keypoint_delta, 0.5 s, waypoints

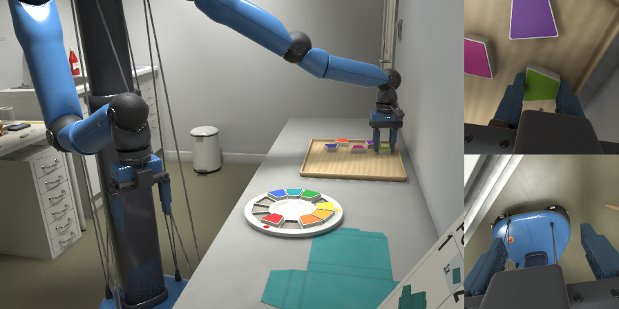R -210 386 767, 0 100 0, -83 0 -55, 94. L 482 446 1292, 0 100 0, 99 0 -11, 40. Camera 474, -2 32 95, 100 6 0

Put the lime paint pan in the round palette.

R500500500 L494452493496499499508499502
